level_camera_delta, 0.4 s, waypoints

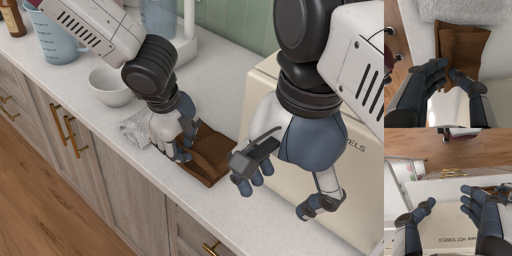R 108 364 262, 0 100 0, -72 0 70, 50, tips 0 -35 144, 23 33 146, 0 33 146, -23 33 146. L -16 546 507, 20 96 18, 71 -27 65, 4, tips 0 11 145, 23 -9 146, 0 -11 147, -23 -9 147. Camera 1460, 0 70 71, 100 0 0

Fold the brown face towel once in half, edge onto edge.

R500500500500500500501t500500500i500500500m500500500r500500500 L495519498500508499498t500499500i500500500m500501500r500500500
